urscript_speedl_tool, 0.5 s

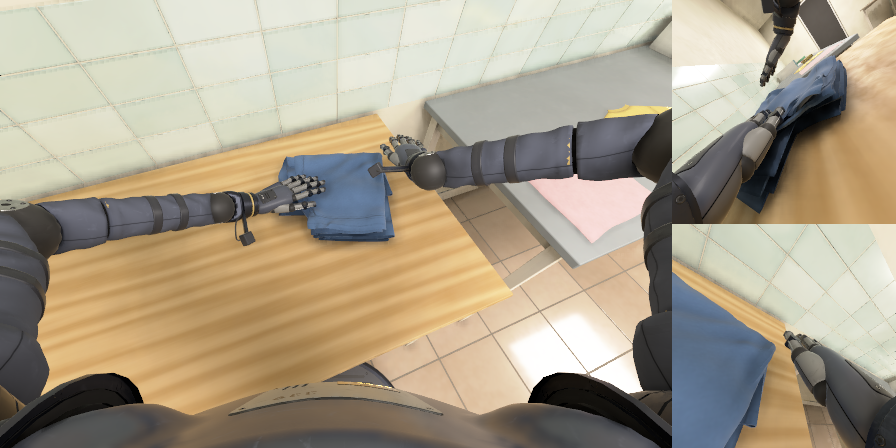R 165 554 516, 0 97 23, -1 -23 97, 29, tips 55 104 74, 27 143 97, 4 153 102, -17 145 97, -40 123 85. L -107 633 446, 38 90 23, -77 44 -45, 30, tips 56 -104 74, 27 -144 96, 4 -154 101, -18 -145 97, -40 -123 84. Base. Head 0 57. Camera 1418, 0 84 54, 100 0 0

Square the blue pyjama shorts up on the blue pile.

speedl(in_tool([0.000, 0.000, 0.000, 0.00, 0.00, 0.00]), a=5) # right
rq_move(177) # right
set_thumb([0.000, 0.000, 0.000]) # right
set_index([0.000, 0.000, 0.000]) # right
set_middle([0.000, 0.000, 0.000]) # right
set_ring([0.000, 0.000, 0.000]) # right
set_little([0.000, 0.000, 0.000]) # right
speedl(in_tool([0.001, 0.002, 0.006, 0.00, 0.00, 0.00]), a=5) # left
rq_move(179) # left
set_thumb([0.000, 0.000, 0.000]) # left
set_index([0.001, 0.002, 0.002]) # left
set_middle([0.002, 0.002, 0.002]) # left
set_ring([0.000, 0.000, 0.000]) # left
set_little([-0.002, 0.001, 0.002]) # left
set_base([0.000, 0.000, 0.000])
set_head([0.00, 0.00])
